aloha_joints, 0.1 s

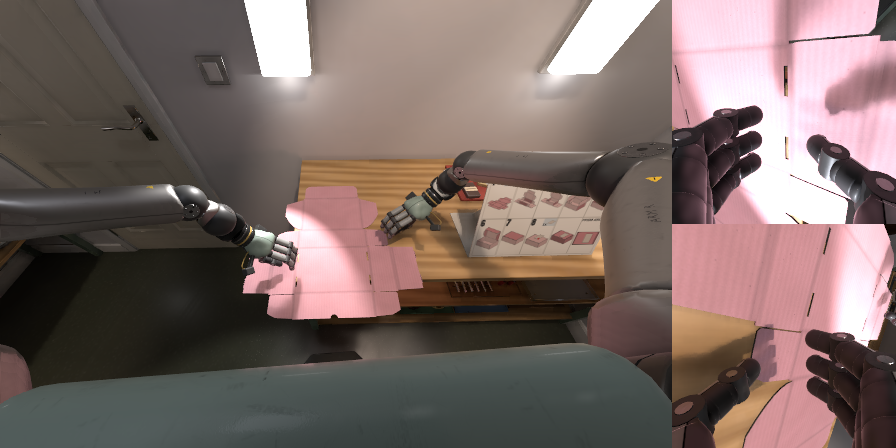R joints 89 44 -125 74 -39 49 20, 539 -223 878, -21 65 -73, -28 68 68, 38, tips 0 -29 146, 23 26 147, 0 26 147, -23 26 147. L joints 91 50 -122 110 -37 12 49, 448 130 878, -8 -52 -85, 13 84 -53, 37, tips 0 28 145, 23 -26 147, 0 -26 147, -23 -26 147. Torso joints 785. Base. Head -4 54. Camera 128 -6 1502, 58 -4 -81, -7 -100 0
[1.595, 0.871, -2.125, 1.914, -0.641, 0.209, 0.856, 0.29, 0.000, 0.028, 0.145, 0.023, -0.026, 0.147, 0.000, -0.026, 0.147, -0.023, -0.026, 0.147, 1.553, 0.768, -2.179, 1.299, -0.681, 0.857, 0.356, 0.30, 0.000, -0.029, 0.146, 0.023, 0.026, 0.147, 0.000, 0.026, 0.147, -0.023, 0.026, 0.147, 0.785, 0.000, 0.000, 0.000, -0.068, 0.941]

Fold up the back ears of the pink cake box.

[1.573, 0.879, -2.142, 2.049, -0.590, 0.071, 0.946, 0.29, 0.000, 0.028, 0.145, 0.023, -0.026, 0.146, 0.000, -0.026, 0.146, -0.023, -0.026, 0.146, 1.504, 0.695, -2.222, 1.129, -0.631, 1.074, 0.239, 0.30, 0.000, -0.029, 0.146, 0.023, 0.027, 0.147, 0.000, 0.027, 0.147, -0.023, 0.027, 0.147, 0.787, 0.000, 0.000, 0.000, -0.067, 0.941]
